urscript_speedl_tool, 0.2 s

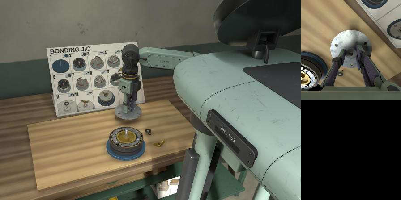R -43 656 1001, 0 100 0, 43 0 90, 30. Base. Camera 726, 4 52 85, 100 -8 0

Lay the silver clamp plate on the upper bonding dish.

speedl(in_tool([-0.049, -0.103, -0.137, 0.00, 0.01, -0.02]), a=5)
rq_move(212)
set_base([0.000, 0.000, 0.00])
